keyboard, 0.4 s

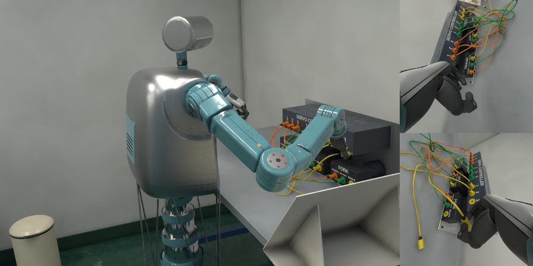R 464 469 1290, 47 88 4, 12 -11 99, 3, tips 18 33 106, 18 58 108, 6 45 63. L 160 471 1913, 12 97 22, -88 0 47, 12, tips 18 -28 106, 18 -66 108, 7 -44 74. Base. Camera 653, -2 26 96, 100 7 0

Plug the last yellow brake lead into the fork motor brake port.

R> a45 r1 w28 i4 q13 l1 x3
